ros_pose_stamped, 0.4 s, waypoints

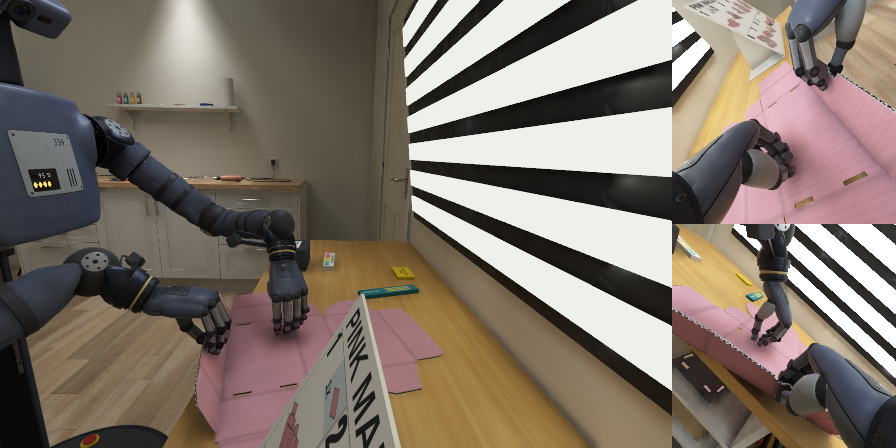R 447 -103 48, 31 8 -95, 91 26 33, 0, tips 15 37 124, 20 50 124, 3 50 125, -13 49 122, -28 49 110. L 545 -2 19, -1 1 -100, -30 95 2, 4, tips 17 -38 125, 22 -57 125, 4 -56 125, -12 -56 122, -27 -59 109. Base. Camera 654 -605 376, 1 98 -22, 100 -1 2
right_pose: {position: {x: 0.4474, y: -0.1031, z: 0.0477}, orientation: {x: 0.595, y: 0.786, z: 0.130, w: 0.102}}
right_gripper: {position: 0.0000}
right_thumb: {thumb_x: 0.0150, thumb_y: 0.0370, thumb_z: 0.1242}
right_index: {index_x: 0.0204, index_y: 0.0500, index_z: 0.1243}
right_middle: {middle_x: 0.0035, middle_y: 0.0499, middle_z: 0.1254}
right_ring: {ring_x: -0.0131, ring_y: 0.0495, ring_z: 0.1225}
right_little: {little_x: -0.0283, little_y: 0.0492, little_z: 0.1095}
left_pose: {position: {x: 0.5455, y: -0.0023, z: 0.0191}, orientation: {x: 0.153, y: -0.988, z: -0.007, w: 0.005}}
left_gripper: {position: 0.0041}
left_thumb: {thumb_x: 0.0165, thumb_y: -0.0378, thumb_z: 0.1247}
left_index: {index_x: 0.0217, index_y: -0.0574, index_z: 0.1254}
left_middle: {middle_x: 0.0043, middle_y: -0.0563, middle_z: 0.1248}
left_ring: {ring_x: -0.0123, ring_y: -0.0564, ring_z: 0.1216}
left_little: {little_x: -0.0271, little_y: -0.0586, little_z: 0.1093}
base: {forward: 0.0000, left: 0.0000, turn_left: 0.000}

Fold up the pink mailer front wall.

right_pose: {position: {x: 0.4488, y: -0.1037, z: 0.0467}, orientation: {x: 0.597, y: 0.784, z: 0.134, w: 0.103}}
right_thumb: {thumb_x: 0.0171, thumb_y: 0.0580, thumb_z: 0.1153}
right_index: {index_x: 0.0199, index_y: 0.0425, index_z: 0.1210}
right_middle: {middle_x: 0.0047, middle_y: 0.0438, middle_z: 0.1215}
right_ring: {ring_x: -0.0122, ring_y: 0.0436, ring_z: 0.1195}
right_little: {little_x: -0.0270, little_y: 0.0482, little_z: 0.1087}
left_pose: {position: {x: 0.5477, y: 0.0166, z: 0.0554}, orientation: {x: 0.150, y: -0.989, z: -0.003, w: 0.004}}
left_gripper: {position: 0.0039}
left_thumb: {thumb_x: 0.0147, thumb_y: -0.0379, thumb_z: 0.1240}
left_index: {index_x: 0.0207, index_y: -0.0564, index_z: 0.1254}
left_middle: {middle_x: 0.0043, middle_y: -0.0558, middle_z: 0.1250}
left_little: {little_x: -0.0270, little_y: -0.0586, little_z: 0.1093}
base: {forward: -0.0001, left: 0.0000, turn_left: 0.000}
